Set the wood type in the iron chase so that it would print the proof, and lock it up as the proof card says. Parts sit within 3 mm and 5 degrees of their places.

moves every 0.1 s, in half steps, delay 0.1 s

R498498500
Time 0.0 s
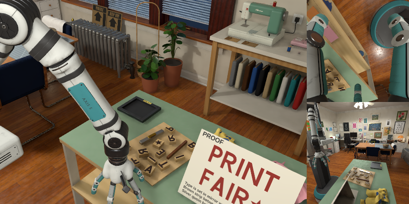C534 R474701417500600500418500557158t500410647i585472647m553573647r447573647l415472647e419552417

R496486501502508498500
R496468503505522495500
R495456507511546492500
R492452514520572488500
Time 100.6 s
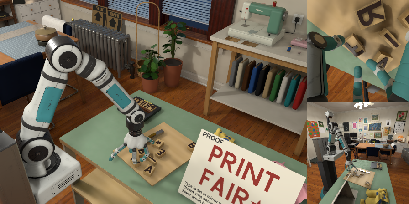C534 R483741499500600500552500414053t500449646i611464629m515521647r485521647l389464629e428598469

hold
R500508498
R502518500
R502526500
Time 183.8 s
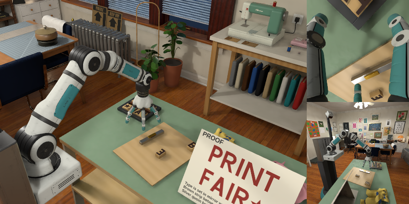C534 R491739567500600500550500413158t500409647i585472647m553573647r447573647l414472647e438618500

R530506429500568498500
R519510458500540498500
R509508482500518500500
R503502495500506500500
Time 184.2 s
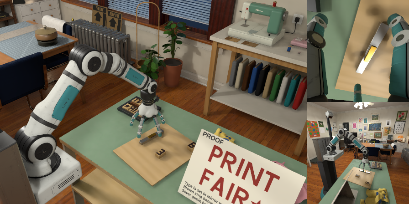C534 R497741554500600500508500400158t500409647i585472647m553573647r447573647l414472647e440616496

hold
hold
hold
hold
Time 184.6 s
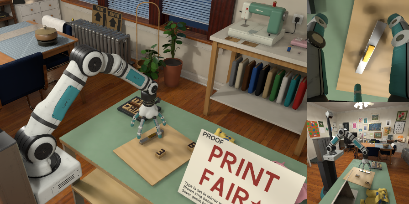C534 R497741554500600500507500400158t500409647i585472647m553573647r447573647l414472647e440616496

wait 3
Rt500484491i507498496m506507495r496506496l488496494
Rt500482488m507509494l487495493
Rt500481488m507510494l487496493
Rt500484487m507510493l490497493
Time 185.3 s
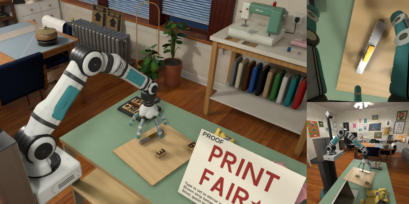C534 R497741554500600500507500400158t500392636i591470643m559581642r443578644l403468641e440616496

Rm505508493l491497493
Ri501500500m504505495l491497493
Rm504506494l491497492
Rm505507493
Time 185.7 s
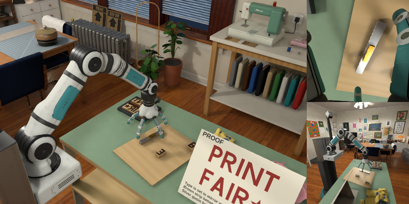C534 R497741554500600500507500400158t500382627i593470643m565589635r443579643l392465633e440616496

hold
Rm503504496
hold
hold
R498512498
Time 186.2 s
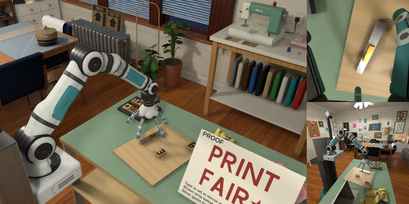C534 R497741554500600500507500400158t500381627i593470643m569595630r443579643l390464630e440616496

R498528498
R498536498
R500534500
R500526500
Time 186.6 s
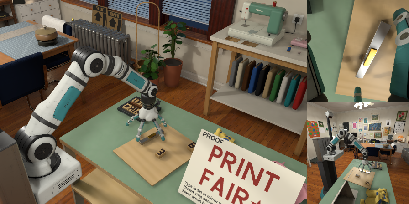C534 R496747554500600500507500400158t500381627i593470643m569595629r443579643l390464630e442620498

R500518498
R500508498
hold
hold
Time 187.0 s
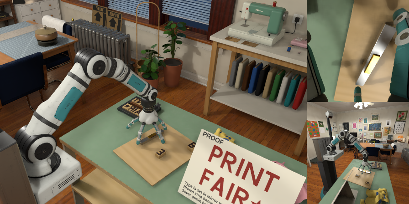C534 R496751554500600500507500400158t500381627i593470643m569595629r443579643l390464630e443621499

hold
Ri494502503r504494503
Ri490503504r507491504
hold
Ri492502503r505493503
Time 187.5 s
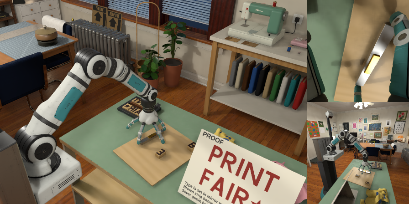C534 R496751554500600500507500400158t500381627i586472646m569595629r448572646l390464630e443621499

Ri492503502r505493502
Ri491503503r507491503
hold
Ri492504503r507493503
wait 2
R500484498
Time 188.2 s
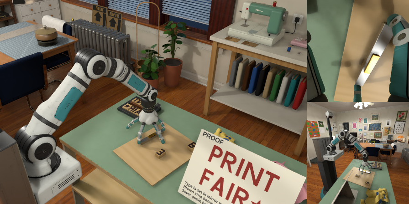C534 R496751554500600500507500400158t500382627i584472646m569595629r448570646l390464630e443621499

R500468498
R500456498
R498450500500498500500
R492452510500486500500
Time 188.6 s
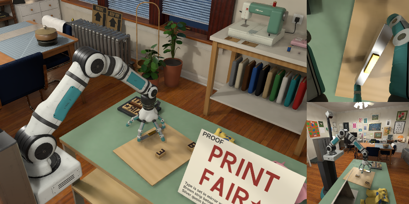C534 R496744554500600500507500400158t500382627i584471646m569595629r448569647l390464630e440617497

R482462524500468500500
R462480548498440500500
R444492569498414500500
R435498579500402502500
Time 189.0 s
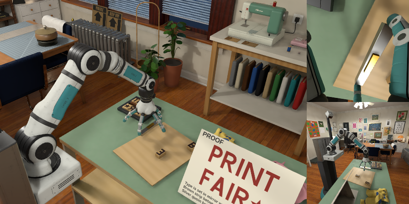C534 R490738562500600499540499408158t500382627i584471646m569595629r448569647l390464630e435617500

R438498581500400502500
R441504578500402502500
R441508576500402502500
R441518576500400502500
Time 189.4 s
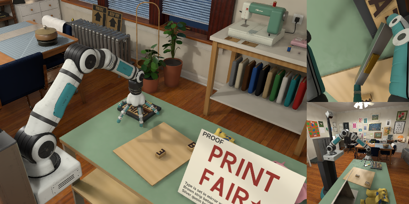C534 R476739580499600499592500461158t500382627i584471646m569595629r448569647l390464630e430622509

R444524573502406502500
R459522554502430502500
R475514531502456502500
R490504512500480502500
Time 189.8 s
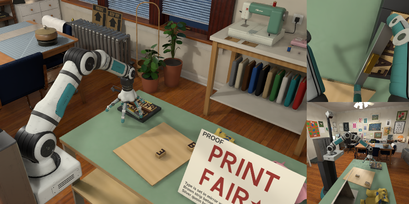C534 R466744594499600498598501521158t500382627i584471646m569595629r448569647l390464630e427629517

hold
R502496498502500500500
hold
hold
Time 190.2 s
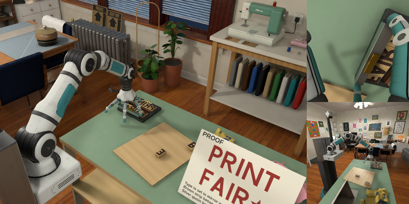C534 R465744595499600498596502527158t500382627i584471646m569595629r448569647l390464630e427629517

hold
hold
R499506496509500494500
R499514494515498491500
R499512494511498494500
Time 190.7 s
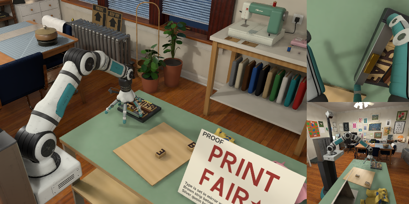C534 R465746595502600504596497527158t500382627i584471646m569595629r448569647l390464630e427627516

R502508498
R502504500
R505500503
R507498505
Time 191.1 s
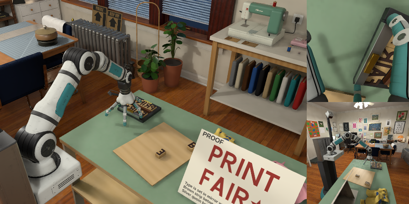C534 R466748596503600506596496527158t500382627i584471646m569595629r448569647l390464630e427627516

R509498506
R510498508
R510498508
R510496510
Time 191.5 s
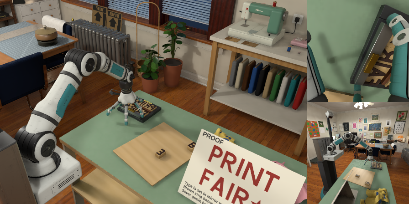C534 R468748598503600505596496527158t500382627i584471646m569595629r448569647l390464630e428630517

R510496510
R507496507
R505498503
R502498502
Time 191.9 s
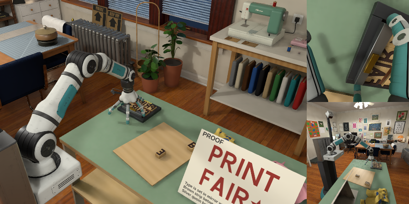C534 R469748600503600505596496527158t500382627i584471646m569595629r448569647l390464630e429632518

R500500500
R500504498
R499506496
R499506494
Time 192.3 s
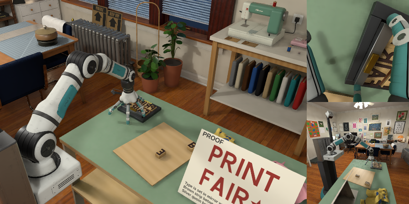C534 R469749600503600506596496527158t500382627i584471646m569595629r448569647l390464630e429632519

R497504494
hold
hold
hold
Ri509497495r494509496
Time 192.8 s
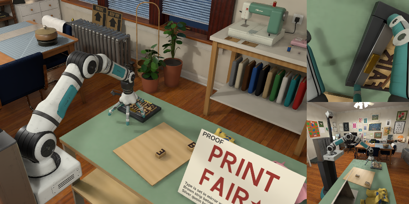C534 R469750600503600506596496527158t500382627i585472646m569595629r448569647l390464630e429632519

Ri511496494r492512494
Ri512496494r491512494
Ri505498498r496506497
Ri499501502r501500501
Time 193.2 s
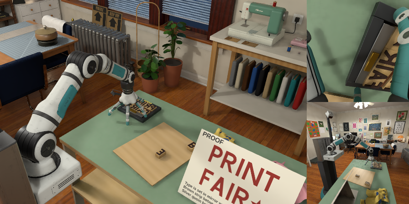C534 R469750600503600506596496527158t500382627i596468641m569595629r440581641l390464630e429632519

Ri496502503r503497502
Rr503497502
hold
hold
R502488498
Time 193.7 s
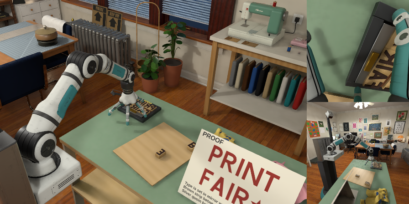C534 R469750600503600506596496527158t500381627i592470643m569595629r443578643l390464630e429632519

R503478495
R514480487
R530490474498500500500
R558496451494500503500
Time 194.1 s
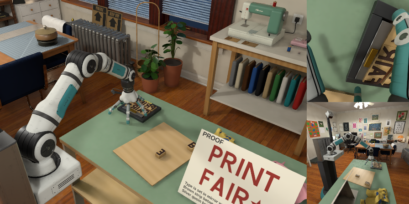C534 R471747598503600506596496527158t500381627i592470643m569595629r443578643l390464630e430631517

R579498433493500505500
R568500441493500505500
R544504461
R519508480
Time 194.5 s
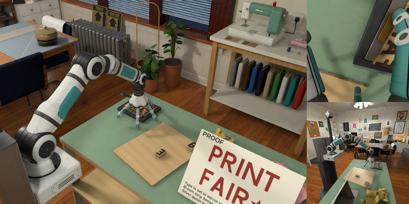C534 R485748587500600501596500527158t500381627i592470643m569595629r443578643l390464630e437632513

R504512491
R500514498
R500514498
R500514498i498501501
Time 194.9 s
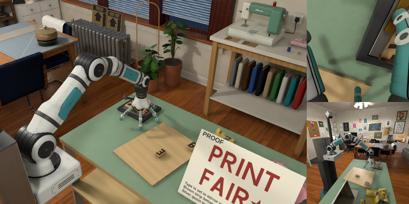C534 R487750585500600501596500528158t500381627i593469643m569595629r443578643l390464630e438632513

R498514498i496502502
Ri495504503
R497506496i493505504
R497496496i493506505
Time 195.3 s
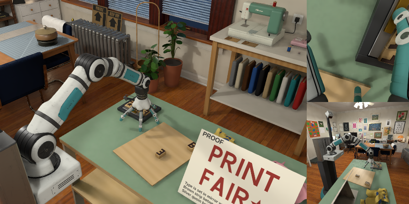C534 R487750585499600503596501528158t500381627i593469643m569595629r443578643l390464630e439632513

R497486496i492507505
R498476498
R500470498i495503502
R499468496i502498499
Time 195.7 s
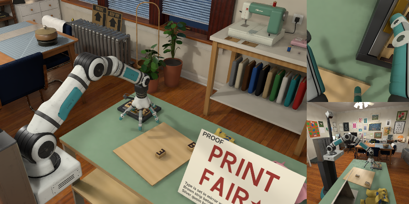C534 R486747585499600501596500528158t500381627i586475647m569595629r443578643l390464630e437630512

R499474496i505495497
R499486496i506495497
hold
hold
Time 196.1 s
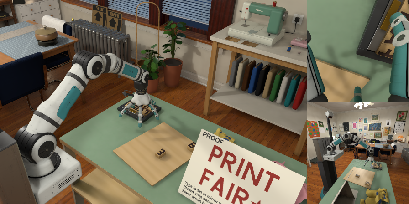C534 R486743585500600501596500527158t500381627i590471645m569595629r443578643l390464630e437629512

R497484492
R491466483
R482438469
R474416458
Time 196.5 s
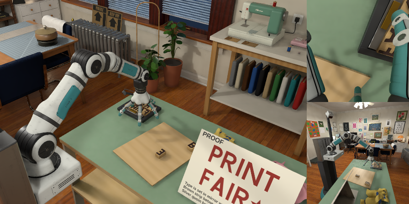C534 R485738583500600501596500527158t500381627i591470644m569595629r443578643l390464630e434623508

R471404454498500500500
R472408458
R478430469
R486458480
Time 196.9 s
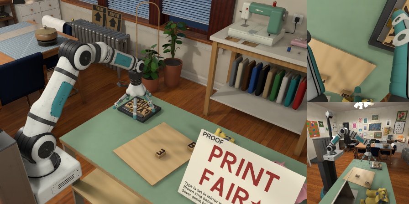C534 R479719574501600500596499527158t500381627i591470644m569595629r443578643l390464630e427610498

R494482491
R499494496
hold
hold
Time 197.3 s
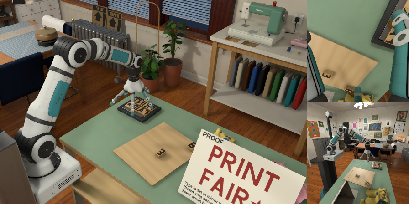C534 R478716573500600500596500527158t500381627i591470644m569595629r443578643l390464630e426609497

hold
hold
hold
hold
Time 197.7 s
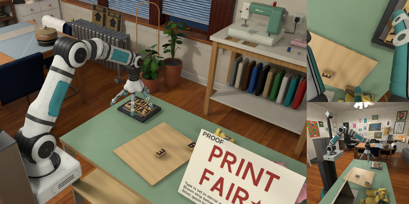C534 R478716573500600500596500527158t500381627i591470644m569595629r443578643l390464630e426609497

hold
hold
hold
hold
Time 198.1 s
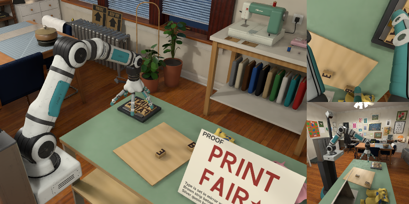C534 R478716573500600500596500527158t500381627i591470644m569595629r443578643l390464630e426609497

done
